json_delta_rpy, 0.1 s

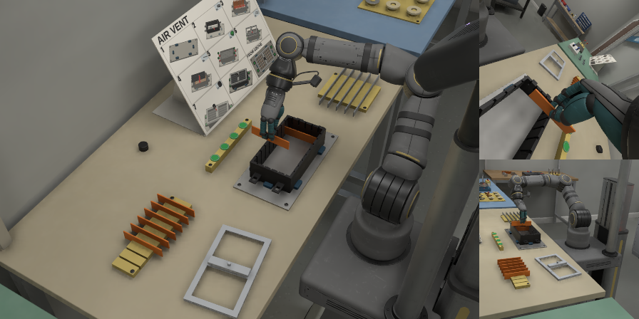R 382 -59 977, 1 3 -100, -1 100 3, 0, tips 12 32 104, 20 45 105, 5 44 105. Base. Camera -81 847 1922, 37 -60 -71, -86 -51 -2

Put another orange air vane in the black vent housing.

{"arm": {"position": {"x": -6.2, "y": -20.2, "z": 1.0}, "rotation": {"roll": 0.3, "pitch": 0.4, "yaw": -0.1}}}
